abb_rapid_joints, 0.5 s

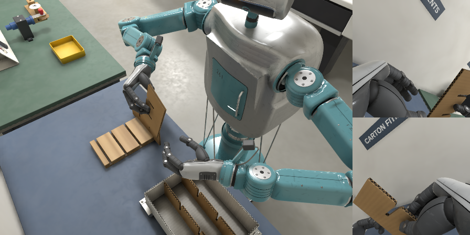R joints 85 33 -65 122 -140 47 -56, 506 65 267, 0 96 -29, 100 0 0, 2, tips 15 37 124, 21 53 125, 4 54 125. L joints 76 82 -69 121 162 -15 8, 496 192 239, 0 -99 -11, -100 0 0, 30, tips 15 -24 124, 21 -70 125, 4 -69 125. Torso joints 229. Base. Camera 701 521 811, -34 -54 -77, -85 53 0
T_ROB_R: MoveAbsJ [85.1,33.3,-65.1,121.6,-140.0,46.6,-56.3], vmax, fine, tool0;
T_ROB_R: g_MoveTo 1.8;
T_ROB_R: Set_thumb [15.1,36.9,124.0];
T_ROB_R: Set_index [20.5,53.3,125.3];
T_ROB_R: Set_middle [4.1,54.1,125.0];
T_ROB_L: MoveAbsJ [75.8,82.4,-68.8,121.0,162.0,-15.0,8.4], vmax, fine, tool0;
T_ROB_L: g_MoveTo 30.3;
T_ROB_L: Set_thumb [15.0,-24.2,124.2];
T_ROB_L: Set_index [21.4,-69.7,125.2];
T_ROB_L: Set_middle [3.7,-69.4,125.0];
Set_torso [229.2];
Set_base [0.0,0.0,0.0];

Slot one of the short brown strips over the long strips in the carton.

T_ROB_R: MoveAbsJ [81.5,32.1,-63.5,122.6,-144.8,45.7,-53.0], vmax, fine, tool0;
T_ROB_R: g_MoveTo 0.0;
T_ROB_R: Set_thumb [15.2,45.9,121.0];
T_ROB_R: Set_index [20.1,46.0,122.5];
T_ROB_R: Set_middle [4.3,52.3,123.6];
T_ROB_L: MoveAbsJ [43.1,74.1,-36.6,121.1,165.3,-13.2,4.6], vmax, fine, tool0;
T_ROB_L: g_MoveTo 30.6;
T_ROB_L: Set_thumb [15.2,-24.5,124.3];
T_ROB_L: Set_index [21.4,-70.0,125.2];
Set_base [0.0,-0.1,0.0];
